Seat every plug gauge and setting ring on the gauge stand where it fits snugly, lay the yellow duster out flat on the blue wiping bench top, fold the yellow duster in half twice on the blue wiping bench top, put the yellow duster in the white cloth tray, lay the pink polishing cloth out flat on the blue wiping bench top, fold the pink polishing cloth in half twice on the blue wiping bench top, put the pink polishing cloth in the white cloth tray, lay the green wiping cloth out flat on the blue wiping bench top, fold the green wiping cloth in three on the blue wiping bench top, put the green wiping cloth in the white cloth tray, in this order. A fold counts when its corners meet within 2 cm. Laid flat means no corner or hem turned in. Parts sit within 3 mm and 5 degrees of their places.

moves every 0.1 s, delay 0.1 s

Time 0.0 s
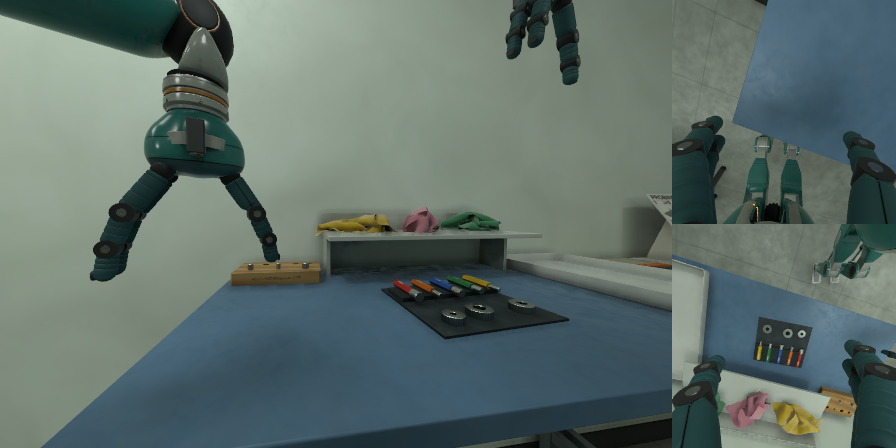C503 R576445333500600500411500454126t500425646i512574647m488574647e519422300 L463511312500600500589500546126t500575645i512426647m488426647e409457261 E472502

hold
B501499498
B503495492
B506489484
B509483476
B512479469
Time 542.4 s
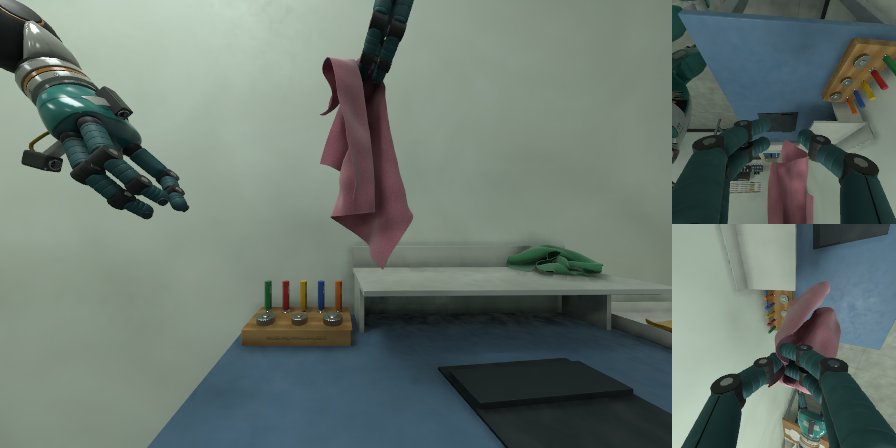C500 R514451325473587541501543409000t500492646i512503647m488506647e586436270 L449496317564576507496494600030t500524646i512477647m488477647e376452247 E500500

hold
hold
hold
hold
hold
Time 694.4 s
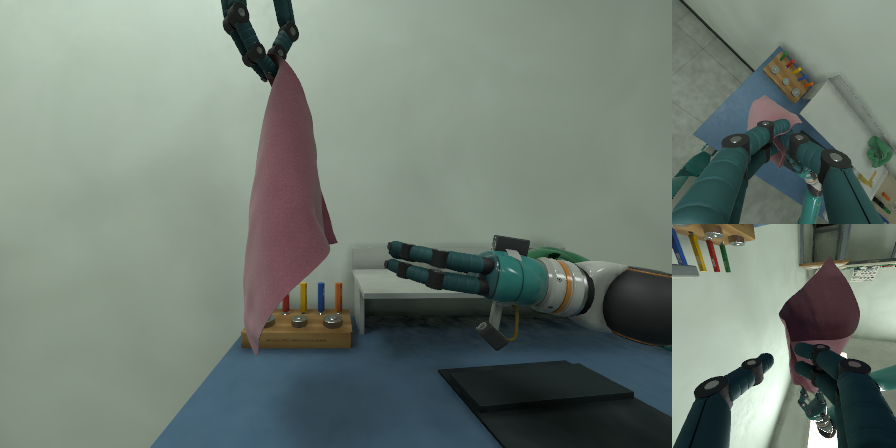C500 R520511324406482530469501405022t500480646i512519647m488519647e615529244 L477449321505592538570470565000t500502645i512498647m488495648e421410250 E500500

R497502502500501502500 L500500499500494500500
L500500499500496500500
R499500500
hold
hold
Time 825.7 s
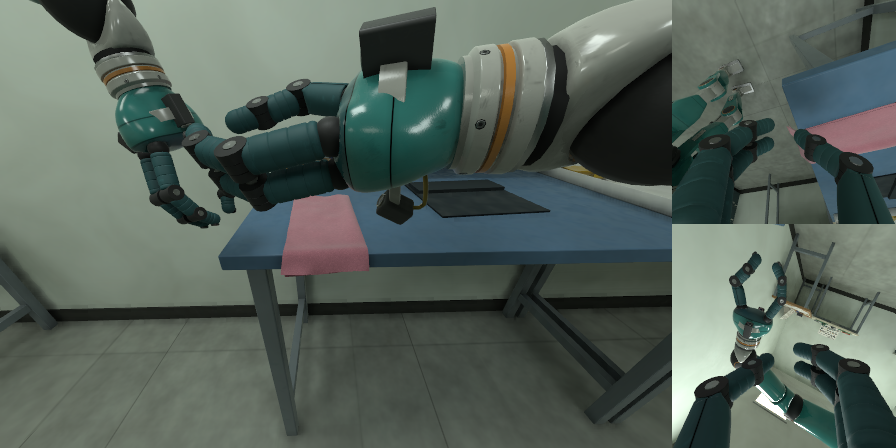C529 R481504298406508532475545415021t500481645i512518646m488518647e606474276 L458532322534594492533496594021t500520646i512482647m488482647e404435275 E500528

R519507528514523495500e501517496
R523515527512523490500e501517496
R527519524510522487500e501516496
R529524519507521483500e501516496
R530526515505519481500e500515496
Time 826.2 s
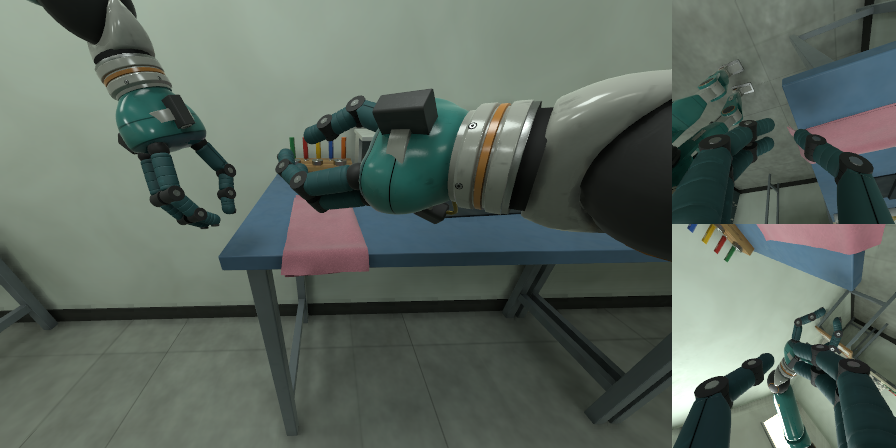C529 R495513314431512571455570445021t500481645i512518646m488518647e607485273 L458532322534594492533496594021t500520646i512482647m488482647e404435275 E500528

R530526511503517479500e500513496
R530528507501515478500e500514496
R529527502500512478500e500512496
R528527499498510478500e500511496
R526525497497508479500e500510497
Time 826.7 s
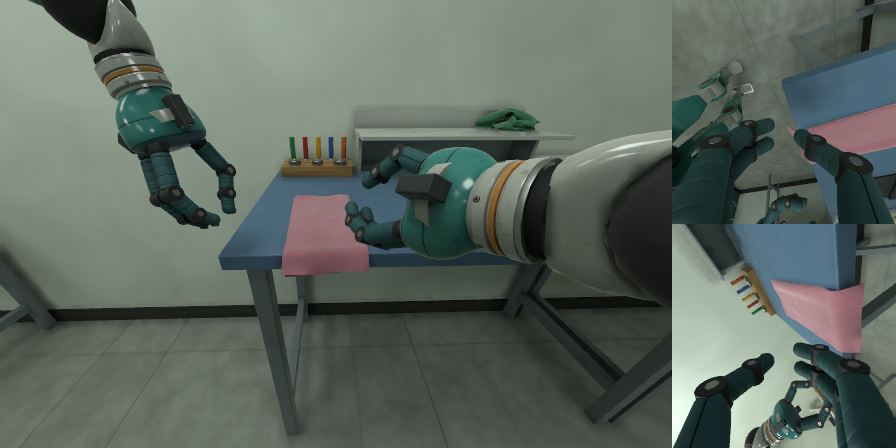C529 R510526317457530585472585456021t500481645i512518646m488518647e608490271 L458532322534594492533496594021t500520646i512482647m488482647e404435275 E500528

R523522495497507480500e499509497
R520519494497505483500e499508497
R517515494496504485500e500506497
R514514495496503488500
R510508496497502491500e500504499
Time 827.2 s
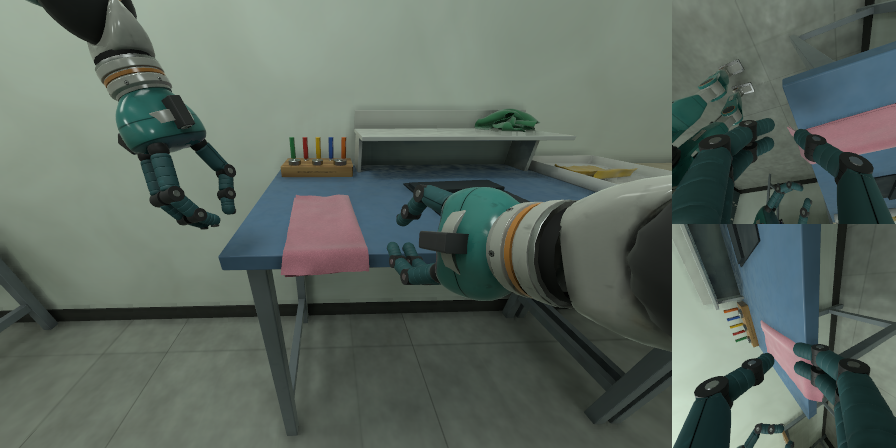C529 R522537315479546586496588452021t500481645i512518646m488518647e608495269 L458532322534594492533496594021t500520646i512482647m488482647e404435275 E500528

R507506497498501494500
R504504498
R501501500500500499500
R500500500
hold
hold
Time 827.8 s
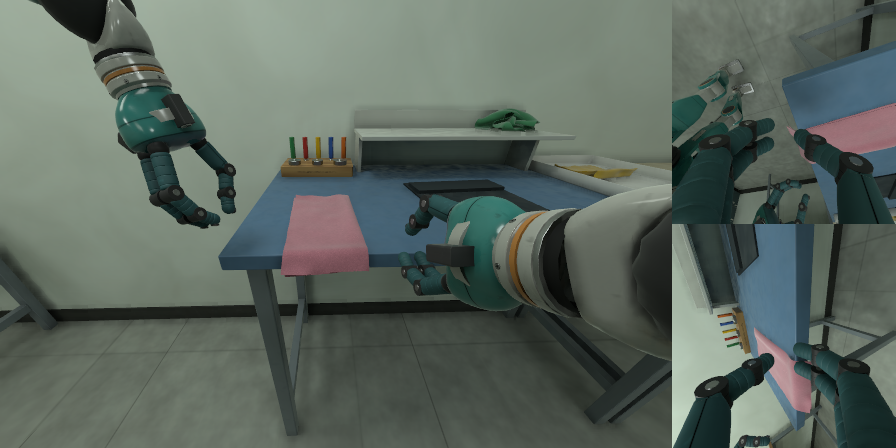C529 R525540313483549585502587450021t500481645i512518646m488518647e608496269 L458532322534594492533496594021t500520646i512482647m488482647e404435275 E500528

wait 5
L502501500501500499500
L507503500502501497500
L513505500503502495500
L519506500504503494500
L524507500505503492500e501507504
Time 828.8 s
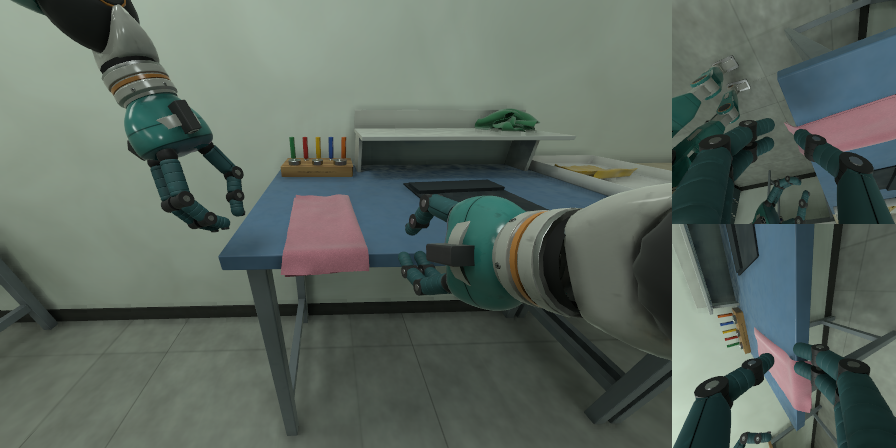C529 R525540313483549585502587450021t500481645i512518646m488518647e608496269 L462533322538592494535491593021t500520646i512482647m488482647e403437276 E500528

L528508499507503489500
L532508498509503488500e498513504
L534507499510503487500e499514504
L538506498511502486500
L539505497512501485500e497521504
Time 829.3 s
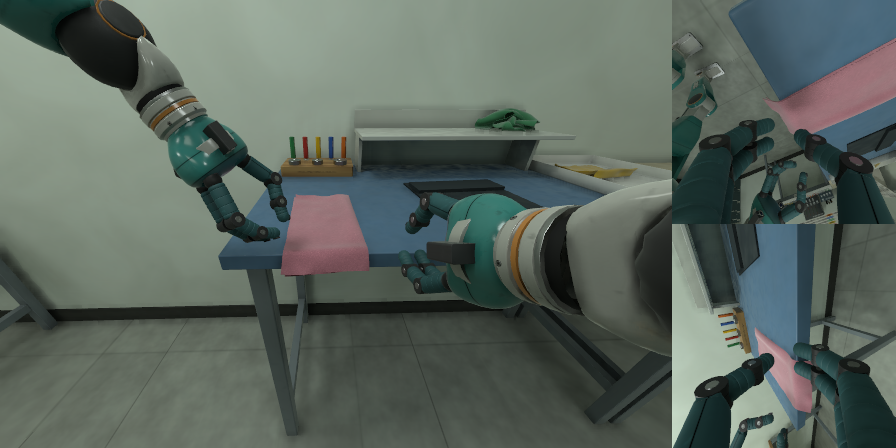C529 R525539313483549585502587450021t500481645i512518646m488518647e608496269 L481537322559581506536467587021t500520646i512482647m488482647e403444278 E500528

L537501498514499485500
L535499499515497485500
L532498499515496486500
L528495500515494487500e496525502
R500499500 L523493500515491489500e495526501
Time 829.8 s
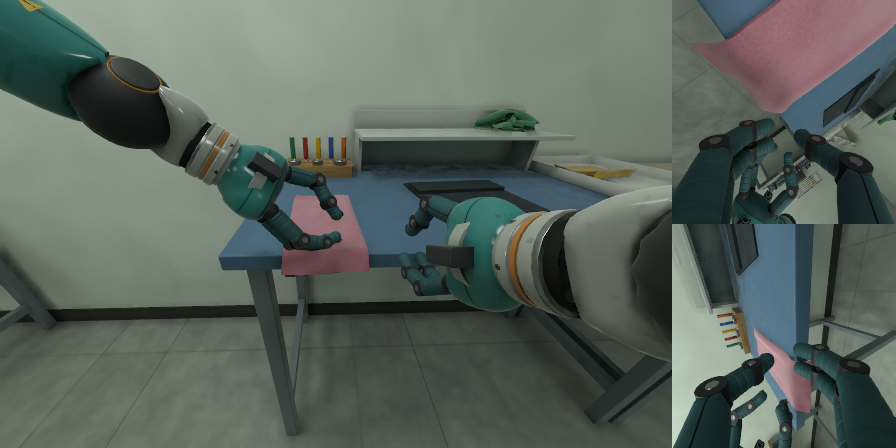C529 R525540313483549585502587450021t500481645i512518646m488518647e608496268 L500536322576558529519438576021t500520646i512482647m488482647e401457280 E500528

L516493500514489491500
L510493500514487494500e495529499
L503493501513485496500e494529497
L496495500511484499500e494529496
L491496499510484501500e495528495
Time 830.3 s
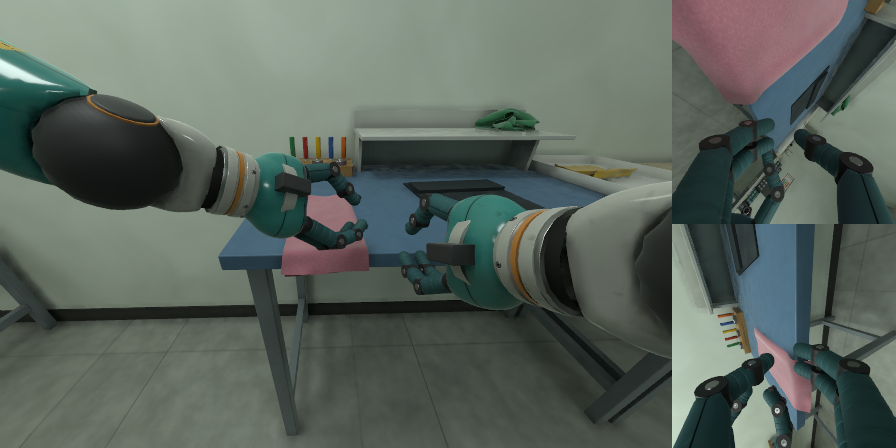C529 R525539313483549585502587450021t500481645i512518646m488518647e608496269 L504532323571542557497421562021t500520646i512482647m488482647e400468280 E500528

L486499497508484503500e496527495
L482500496507484505500e496526494
L478501494505484507500e496525494
L476501492503485508500e497523493
L475504491501486509500e497521493
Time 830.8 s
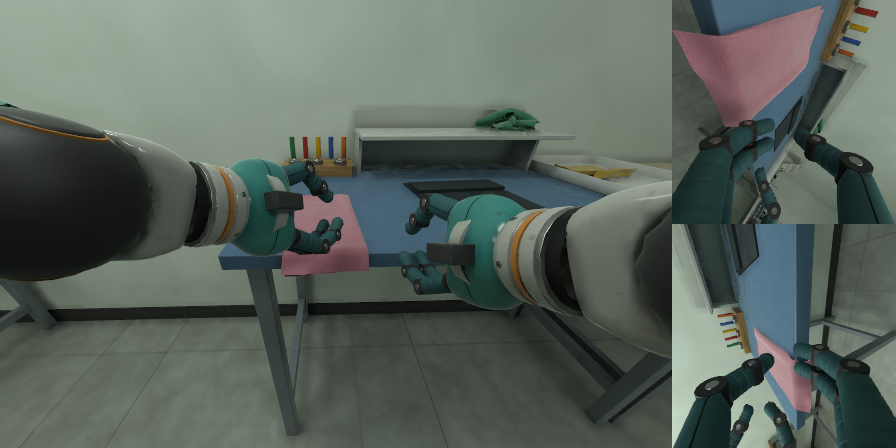C529 R525539313483549585502587450021t500481645i512518646m488518647e608496269 L494531321547539579489414549021t500520646i512482647m488482647e397481277 E500528

L475504490501487510500e498519493
L476504489500488510500e499518493
L478504489499490509500e499516493
L480504489498492508500e499514494
L483503490498493507500e499511495
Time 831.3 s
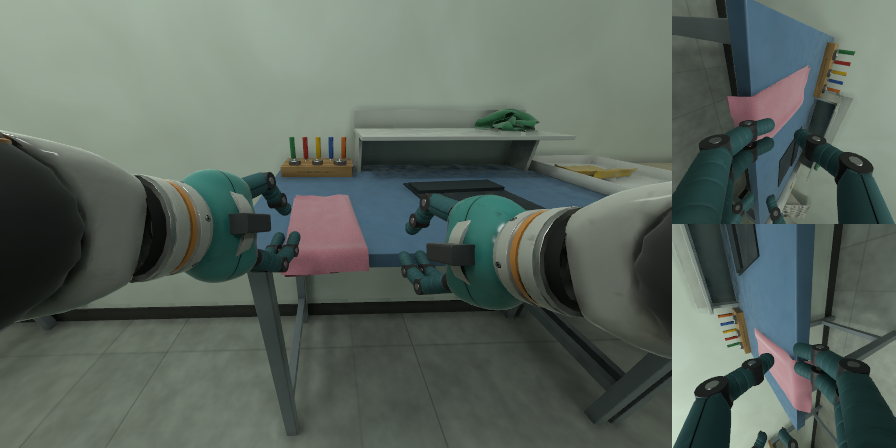C529 R525539313483549585502587450021t500481645i512518646m488518647e608496269 L481534315522546586494412548021t500520646i512482647m488482647e395491273 E500528

L486502492498494506500
L490501494499496505500e500506497
L494502496499498503500
L497501498
L499499499500499501500
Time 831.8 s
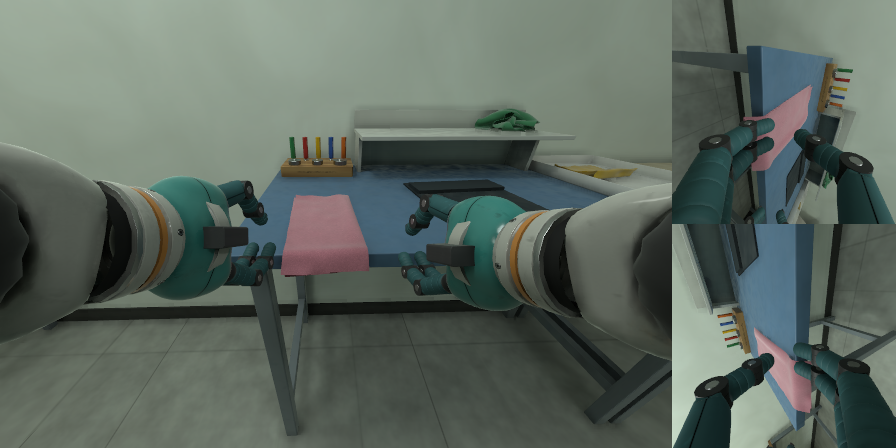C529 R525540313483549585502587450021t500481645i512518646m488518647e608496269 L475535312512550586498413550021t500520646i512482647m488482647e395495271 E500528

hold
L500500500
hold
R498501500t500491500i500509500m500508500 L501502500t500508500i500492500m500492500
R494502499501500500500t500487500i500513500m500513500 L503505500501500500500t500512500i500487500m500487500
R489505499502501500500m500511500 L505509500502499500500t500511500
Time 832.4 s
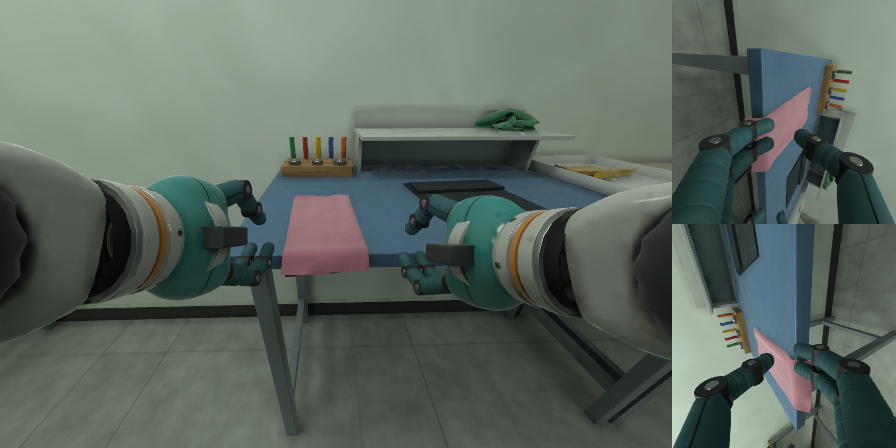C529 R524540313483549585502587450024t500479645i512520647m488520647e607496269 L475535312511550586499413550023t500521646i512480647m488480647e395495271 E500528

R483508499502501499500 L507514500503499500500
R480509499503502499500 L508516500503499501500
R480510498503502499500 L508516499503498501500
R481513499503501499500 L509517499503498501500
R483515501503501499500 L510519501503499501500
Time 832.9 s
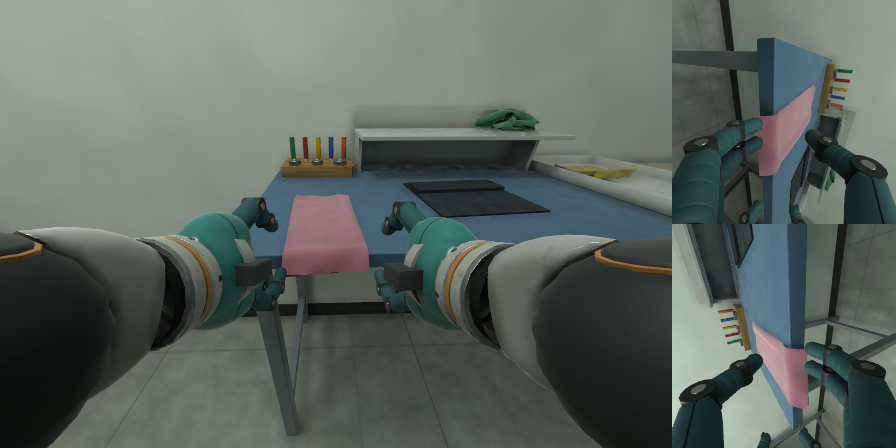C529 R516543313486546588502589454046t500468645i512531647m488531647e597504272 L478542312508546589498411546046t500532646i512469647m488469647e401503271 E500528

R486516503503502500500 L510520503503499501500
R487518504503502500500 L510519504502498501500
R490517504502502499500 L509516505502498501500
R492513504 L507513504
R495507502501501500500 L504508502501499500500
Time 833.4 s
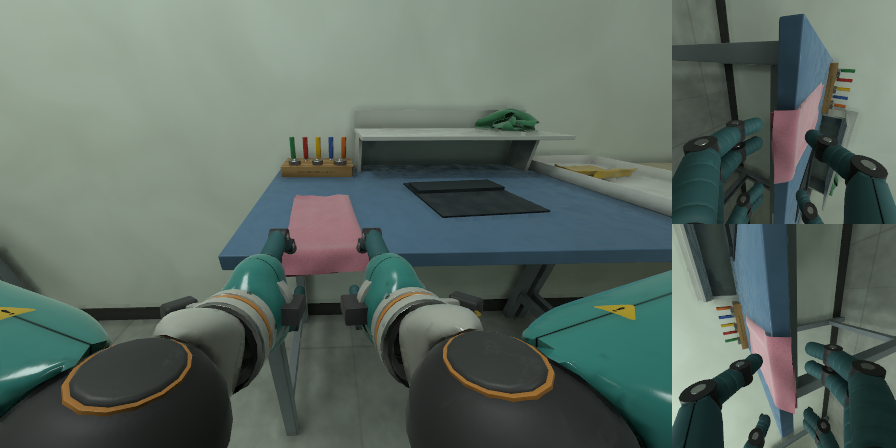C529 R508553315490541591501591459046t500468645i512531647m488531647e586513272 L484552314504541591499409541046t500532646i512469647m488469647e410512271 E500528

R498503500501500500500 L502503501
R500501500
hold
hold
R500500502 L499500502
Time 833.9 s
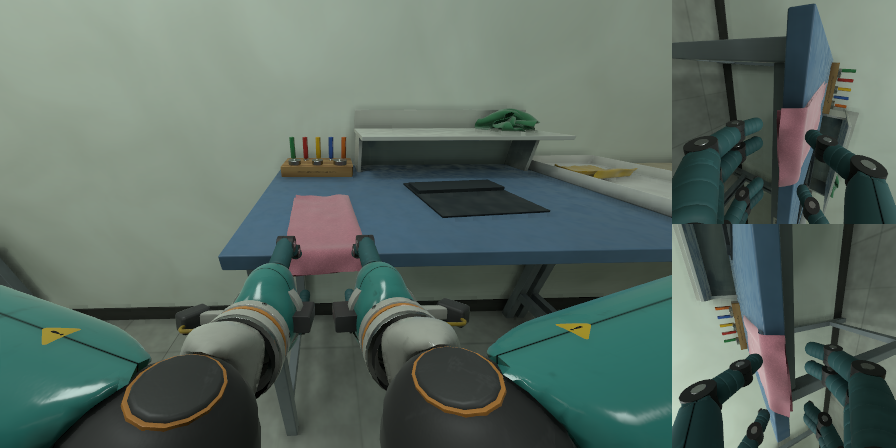C529 R507554315490540591501591460046t500468645i512531647m488531647e585514271 L485554314504540591498409540046t500532646i512469647m488469647e410512271 E500528

R500500505 L499500505
R500499508 L500500508
R500499509 L501501510
R500500509 L500501510
R500501509 L499501509
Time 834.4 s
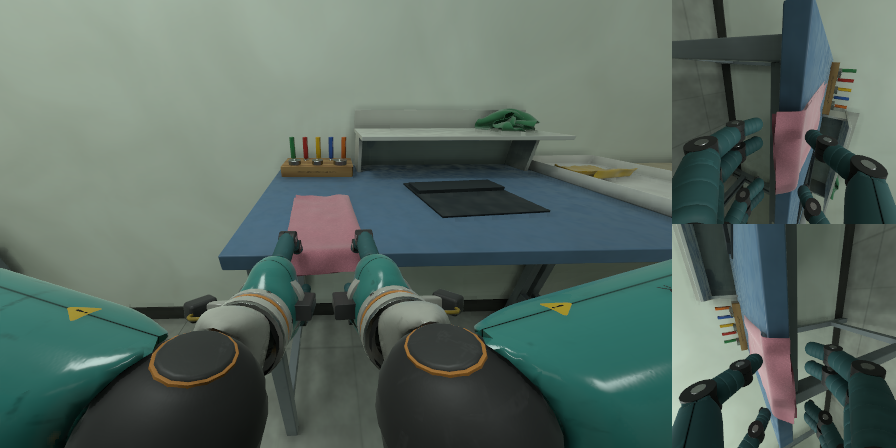C529 R507554318490540591501591460046t500468645i512531647m488531647e585513272 L485554318504540591498409540046t500532646i512469647m488469647e410512271 E500528

R500500509 L499500509
R500498508 L500498509
R500496508 L500496508
R499495508 L500495506
R499494505 L500493504
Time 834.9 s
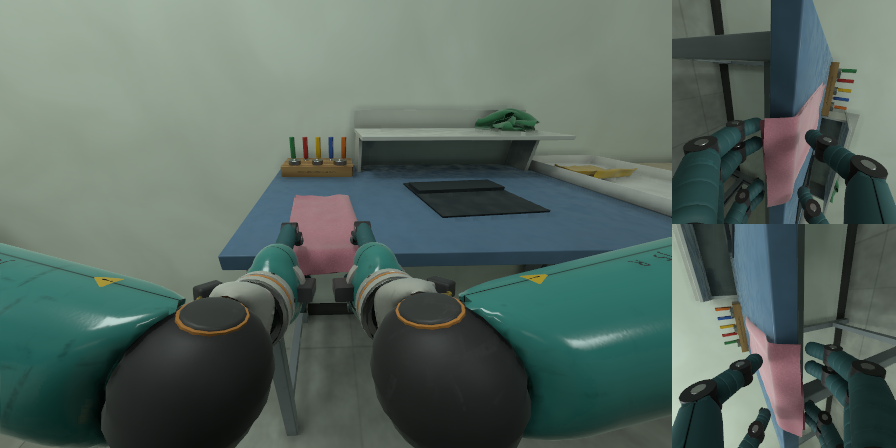C529 R507553323490540591501591460046t500468645i512531647m488531647e585511273 L484553322504540591498409540046t500532646i512469647m488469647e410510272 E500528

R499493502 L500492502
R500492501 L500492501
R500493500 L499494501
hold
R499499500 L500499500
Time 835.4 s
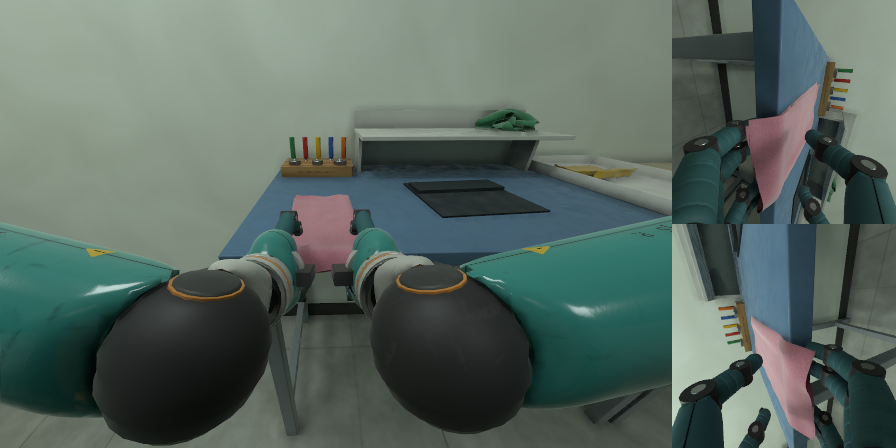C529 R507550324490540591501591459046t500468645i512531647m488531647e586509274 L484550323504540591498409540046t500532646i512469647m488469647e409508273 E500528

hold
hold
R500500499t500504500i500496500m500495500 L500500499t500495500i500505500m500505500
R501500498t500505500i500495500 L501500498i500506500m500506500
R501501497t500505500i500495500m500494500 L501501497t500494500i500506500
R500501496t500505500i500495500m500494500 L500501496t500494500i500506500m500506500
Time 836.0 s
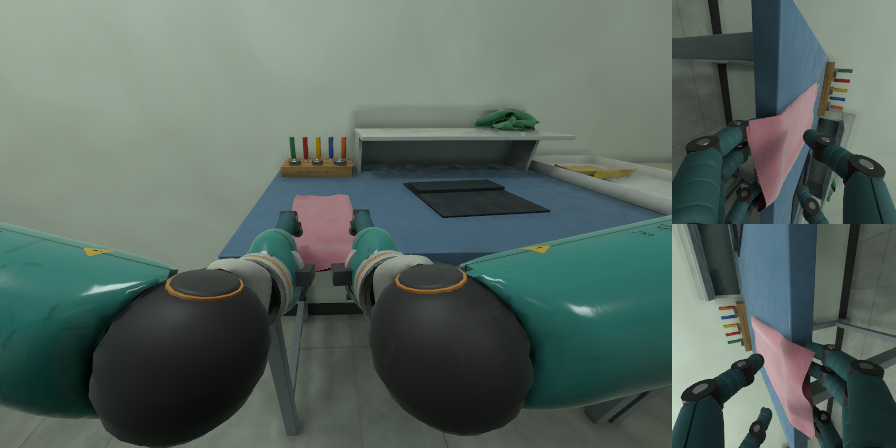C529 R507549323490540591501591459039t500471645i512528646m488527647e586509274 L484549323504540591498409540038t500528646i512473647m488473647e410508273 E500528

R499501496t500505500i500495500m500494500 L500501496t500494500i500506500m500506500
Rt500505500i500495500m500494500 L500501497t500494500i500506500m500506500
R500500499t500505500i500495500m500494500 Lt500494500i500506500m500506500
Rt500505500i500495500m500494500 Lt500494500i500506500m500506500
Rt500505500i500495500m500494500 Lt500494500i500506500m500506500
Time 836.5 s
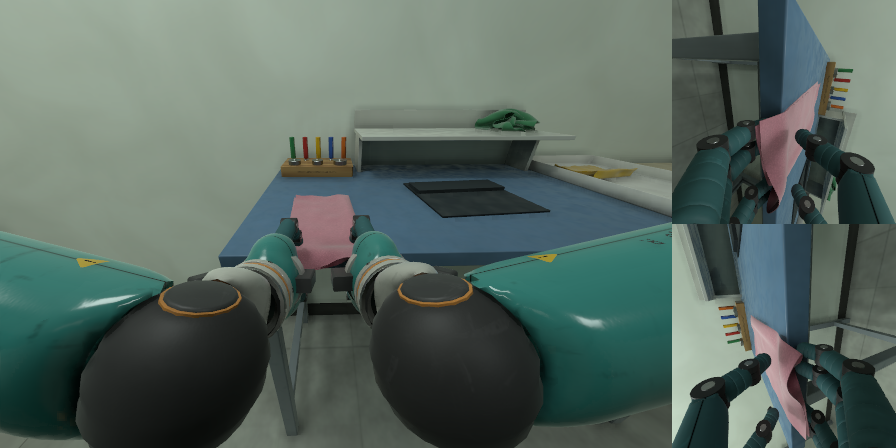C529 R507550322490540591501591459025t500478645i512521646m488519647e585510274 L484550321504540591498409540022t500520646i512481647m488480647e410508273 E500528

Rt500505500i500495500m500494500 Lt500494500i500506500m500506500
Rt500505500i500495500m500494500 Lt500494500i500507500m500506500
Rt500505500i500495500m500494499 Lt500494500i500507500m500506500
Rt500505500i500495500m500494499 Lt500494500i500507500m500506500
Rt500505500i500495500m500494500 L500499500t500494500i500508499m500506500
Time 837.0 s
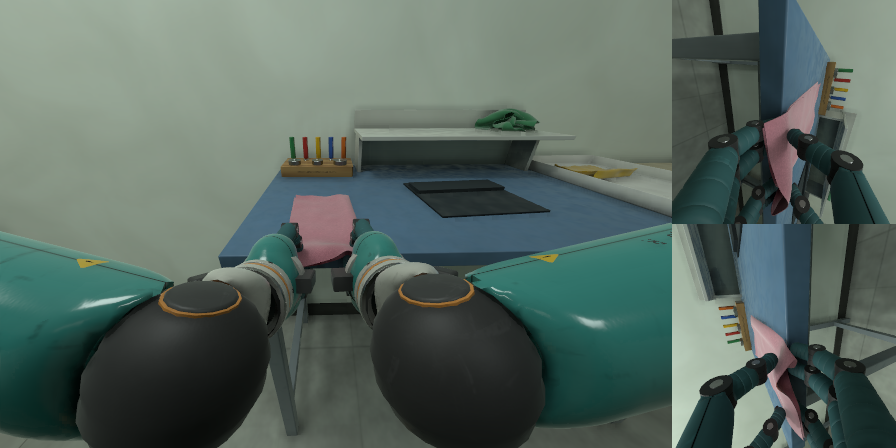C529 R507550322490540591501591459009t500486645i512513647m488510647e585510274 L484550321504541591498409541003t500510646i512489648m488490647e410509273 E500528

Rt500505500i500495500m500495500 Lt500494500i500509499m500506500
Rt500505500i500495500m500495500 Lt500494499i500509498m500507499
Rt500505500i500495500m500494500 Lt500497499i500507498m500506499
Rt500505500i500494500m500494500 Lt500492497i500509496m500507497
Rt500506499i500494499 Lt500489495i500511495m500509496
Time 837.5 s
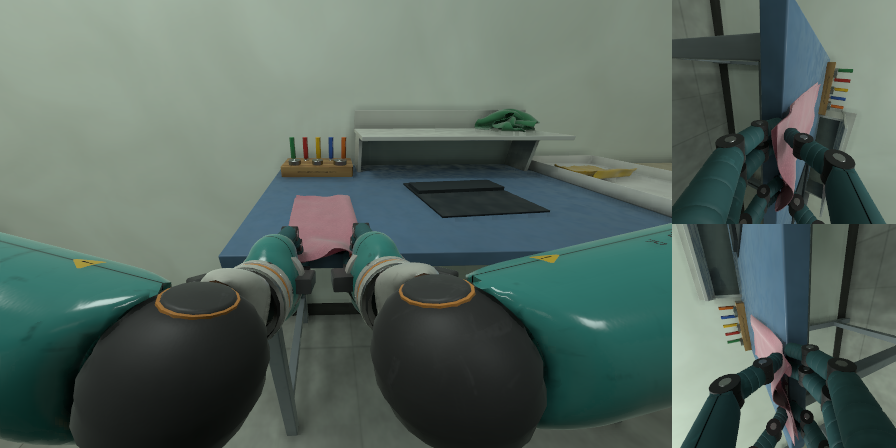C529 R507550322490541591501591459000t500492646i512509647m488506648e585510274 L484550321504541591498409541000t500508647i512491649m488493648e410509273 E500528

Rt500502499i500493499m500496498 Lt500487494i500513494m500510495
Rt500505497i500496498m500494497 Li500512495
Rt500509496i500493497m500491496
Rt500512495i500491496m500489495
R500500502
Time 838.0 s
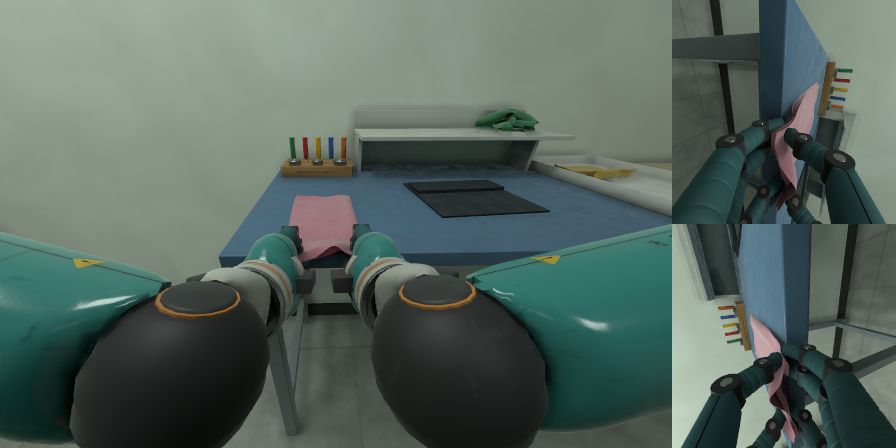C529 R507550322490541591501591459000t500492646i512506647m488505648e585510274 L484550321504540591498409541000t500508647i512493648m488494648e410509273 E500528

hold
Rt500513494i500490496m500487495 Lt500486493i500512495m500511495
Rt500516493i500488495m500486494 Lt500484492i500514494m500513494
R500499502t500516492m500485493 L500500502t500483492
R500495502499500500500 L499496502499500500500i500514494
R501491502498500500500 L499492502498500500500
R501487501497500500500i500489495 L497486502497500500500
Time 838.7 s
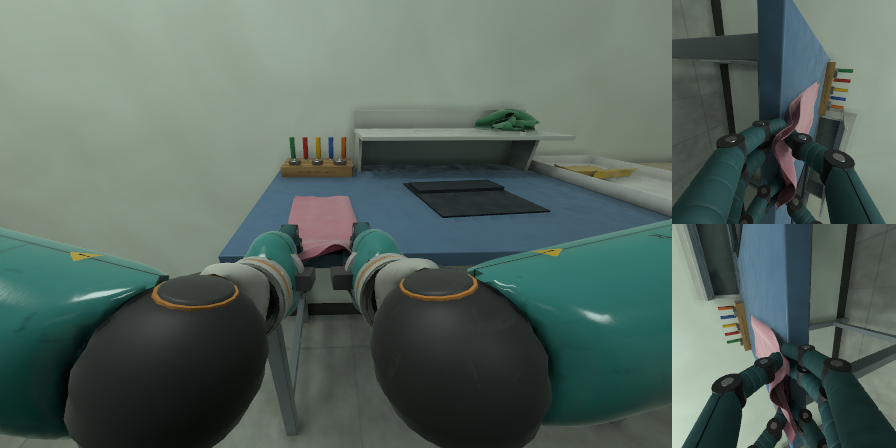C529 R507548322490542590501591458000t500492646i512505647m488505648e586509275 L484548321504542591498409542000t500507646i512494648m488494648e409507273 E500528

R501484499496500500500 L497483500496500500500
R501481500496500500500 L497481500496500500500
R502481502496500500500 L498482500496500500500
R502480502496500500500 L499482501496500500500
R502480502496500500500 L498482502496500500500
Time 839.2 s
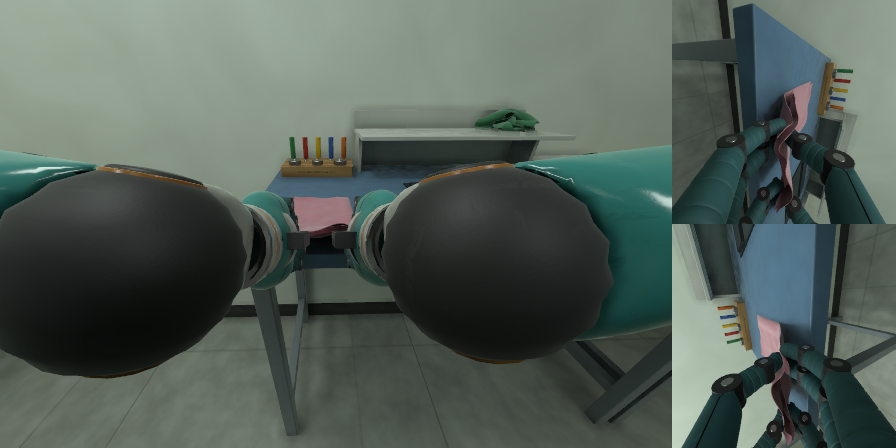C529 R507540322489548587502588452000t500492646i512505647m488505648e587504277 L483539321504548588498412548000t500507646i512494648m488494648e407502275 E500528

R502480501497500500500 L498480502496501500500
R503481500497500500500 L498480502496500500500
R503481499496500500500 L498481502496500500500
R503481500496500500500 L498482502496500500500
R503481501496500500500 L497482500496500500500
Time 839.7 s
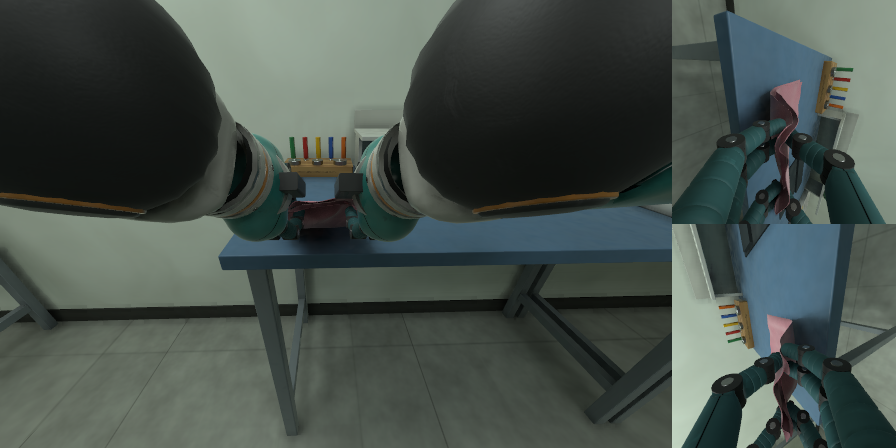C529 R507529322488554583502584446000t500492646i512505647m488505648e589497279 L483529322506554584498416554000t500507646i512494648m488494648e406495278 E500528

R503482501496501500500 L497483499496500500500
R504486501497501500500 L498486500497499500500
R503490502498501500500 L498490500498499500500
R503495502 L498495500
hold
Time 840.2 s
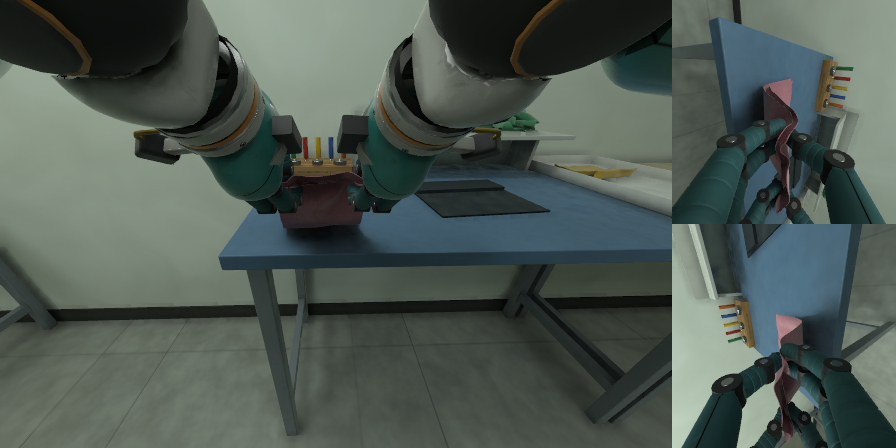C529 R508522322488558580502581442000t500492646i512505647m488506649e589492281 L483522321507558581498419559000t500507646i512494648m488494648e405490279 E500528

hold
hold
R502495500499500499500 L498496500499499501500
R502490499498500499500 L498491499498499501500
R502484499497501500500 L498485498497500500500
R502481498496501500500 L498481498496500500500
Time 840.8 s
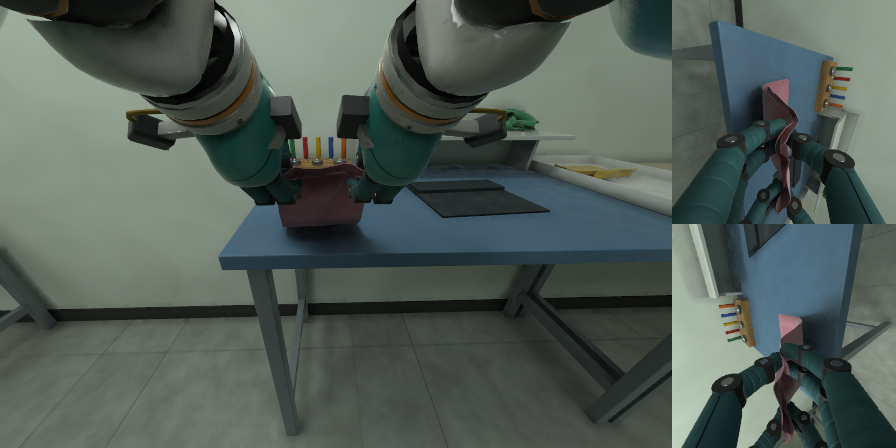C529 R508519321488560579503580440000t500492646i512505647m488506649e589490282 L483519321506560580498420560000t500507646i512494648m488494648e405488280 E500528

R502479497496501500500 L498480497496499500500
R502480497496501500500 L499480495496499500500
R502481497496501499500 L499480495496499500500
R502480496496501499500 L499480496495500500500
R501479496496501500500 L498480497495500500500
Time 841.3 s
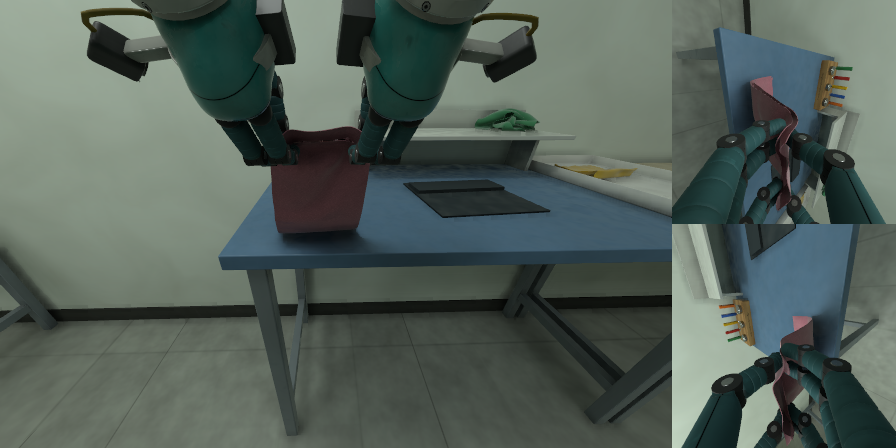C529 R508507319489566574503575434000t500492646i512505647m488506649e587482285 L484507318507566574498425567000t500507646i512494648m488494648e406480282 E500528

R501478496496501500500 L498479497496499500500
R501478497495500500500 L499479497496499501500e502481504
R501478497496500500500e500475503 L499479497496499501500e501475503
R502479497496501500500e501468502 L499480497496500500500e498471501
R502479497496501499500e502466501 L498479496496500500500e497468499
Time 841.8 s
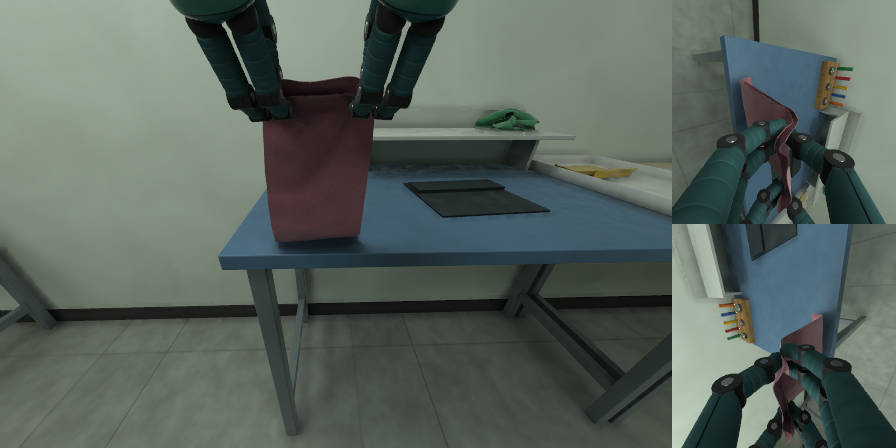C529 R508497317488571569503570429000t500492646i512505647m488506649e587474286 L484497316507571570498430571000t500506646i512494648m488494648e407471283 E500528

R502481497495501499500e502470499 L498480496495499500500e498470498
R502482498495501500500 L499482498495499500500
R502492502495501500500 L499492502494499500500
R502505508494500500500 L498504507493499500500
R502511513493500500500 L498511512494500500500
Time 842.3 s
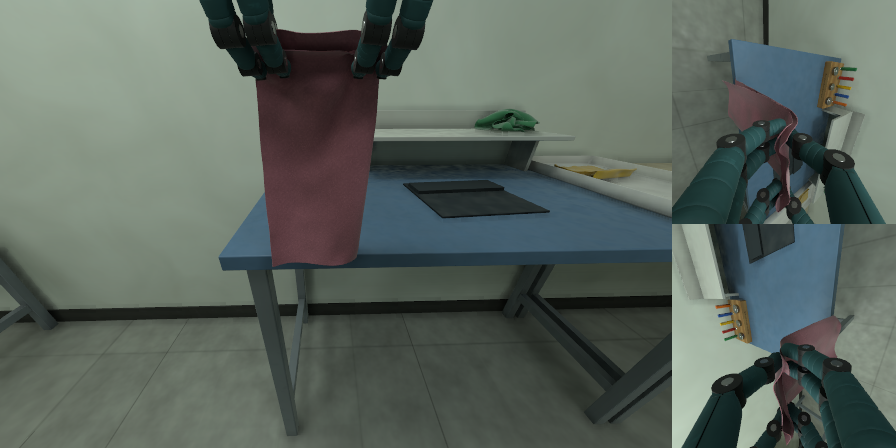C529 R508490317489578562503563422000t500492646i512505647m488506649e587462286 L484490316507578562497438578000t500507646i512494648m488494648e406460283 E500528

R502513516494501500500 L498513515494500500500
R502512518494501500500 L498512516494499500500
R502511519494501500500 L498511518494499500500
R503510519494501499500 L498510520494500500500
R502510520494500499500 L497510520494500500500
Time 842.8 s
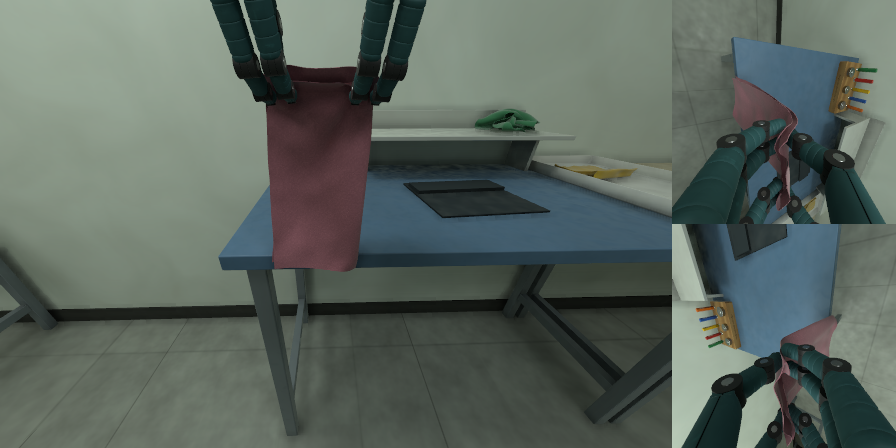C529 R508496325489584552503553415000t500492646i512505647m488506649e586465286 L484496325507584553497447585000t500507646i512494648m488494648e407463283 E500528

R501510521495500500500 L497510520494500500500
R500510521494501500500 L497510519494499500500
R500510521494501499500 L498511519494499500500
R500510521495501499500 L498511520495500500500
R501512520495501500500 L498511520495500500500
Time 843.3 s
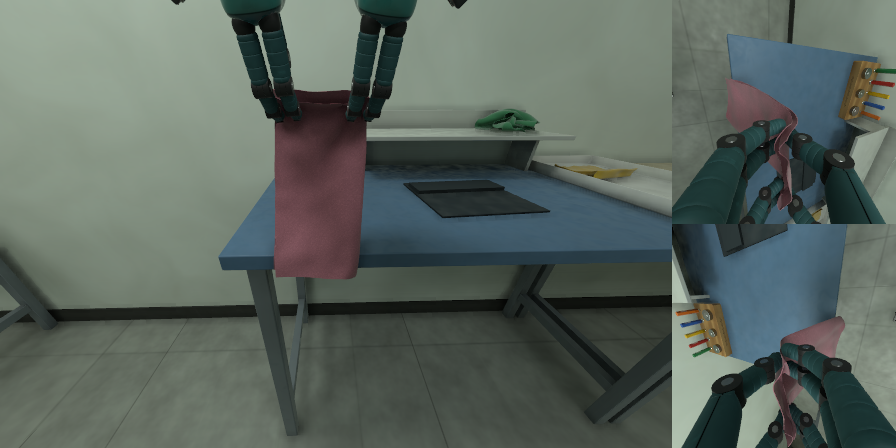C529 R507501335490589544504544410000t500492646i512505647m488506649e583466288 L483500333508589544497456590000t500507646i512494648m488494648e409465284 E500528

R501512519495501500500 L498511519495500500500
R500512519495500500500 L498512519495500501500
R500511520495500500500 L498513519495499501500
R500510520495501500500 L498512520495499500500
R501510520495501500500 L498511521495500500500
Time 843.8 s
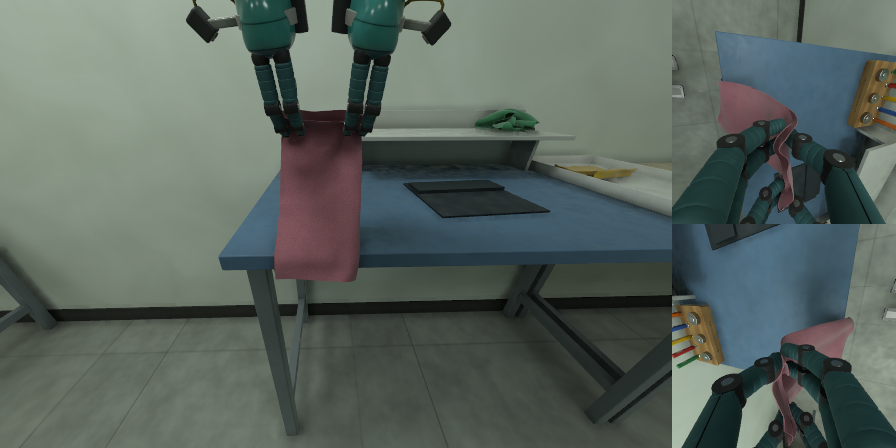C529 R506506345490593535504535407000t500492646i512505647m488506649e577468289 L483506343507593535497465593000t500506646i512494648m488494648e414467286 E500528

R501511520495500499500 L498511520495500500500
R502512520496500499500 L499511520495500500500
R502512520496501500500 L498511520496499500500
R501511519496501500500 L499512520497499500500
R501511519497500499500 L498512520497500500500
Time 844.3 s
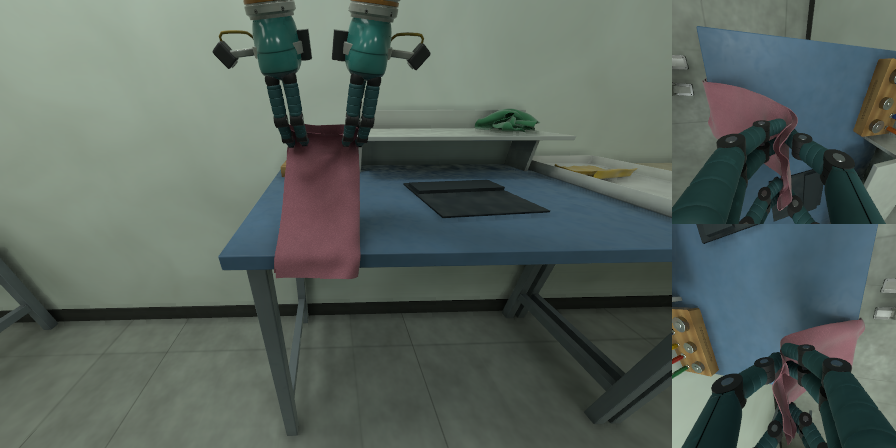C529 R506512355490596525503526403000t500492646i512505647m488506649e566469291 L483512355508596526497474596000t500506646i512494648m488494648e424469289 E500528

R502512519497500499500 L498511520497500501500
R502512519497501500500 L498511519497500501500
R502511519497501500500 L498510518497499500500
R502509516498500499500 L497509516497499500500
R502507512499500499500 L497507512
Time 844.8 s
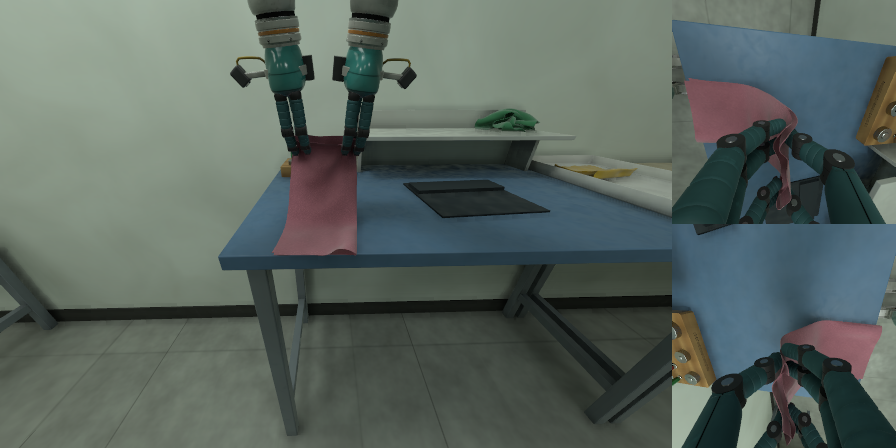C529 R506517364490598519503520402000t500492646i512505647m488506649e556469291 L482517363509597521497480598000t500506646i512494648m488494648e433469290 E500528

R502504507 L498504506499500501500
R502502503500501499500
hold
hold
R500504499501502500500 L495506501501501501500
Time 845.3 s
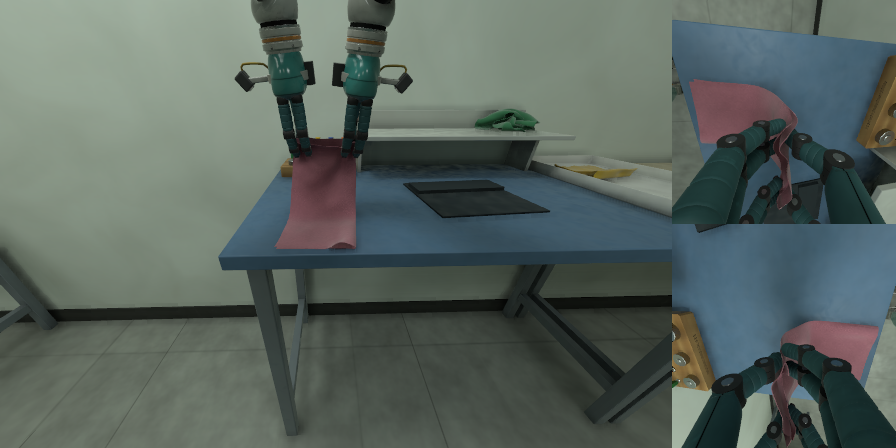C529 R506519366490598519504519402000t500492646i512505647m488506649e549468291 L482518365509598519497481598000t500506646i512494648m488494648e439469291 E500528

R499508498501503500500 L494510501501502501500
R498512495501504499500 L493513499502503500500
R497513493502505499500 L493514497502504500500
R498512490503504500500 L493513491503502501500
R501510487503502500500 L496510487503501501500
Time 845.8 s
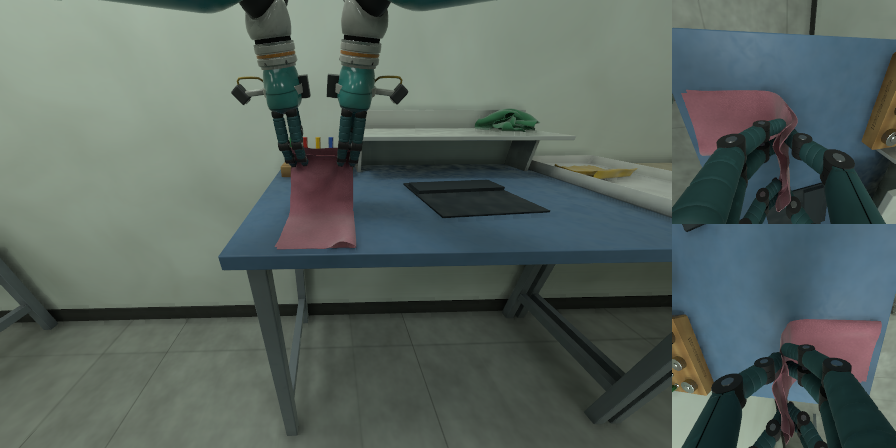C529 R504523363491597522498522402000t500492646i512505647m488506649e553471291 L480523364510597521502478598000t500506646i512494648m488494648e434472290 E500528

R502509485504501499500 L497508484504500500500
R502509484505500499500 L497508483504500500500
R501509484505500500500 L497508483505500500500
R501507485505501500500 L498508483506499500500
R502508484506501499500 L498508483506499500500
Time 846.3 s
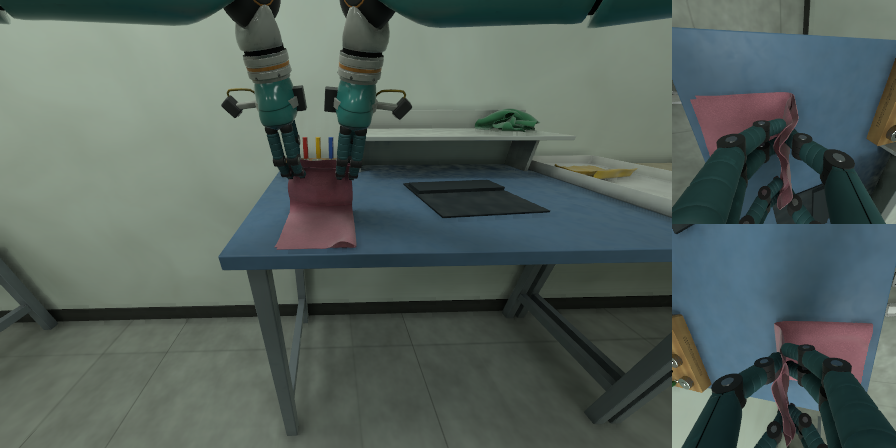C529 R504527355492595531498531405000t500492646i512505647m488506649e567478290 L480527355510595531503469595000t500506646i512494648m488494648e419478287 E500528

R501509483506500499500 L498508484506500500500
R501509484506500500500 L497510485505500500500
R501509486506501500500 L497511486506500500500
R501510487506501500500 L498513486506499500500
R501512488506500499500 L498515487506499500500
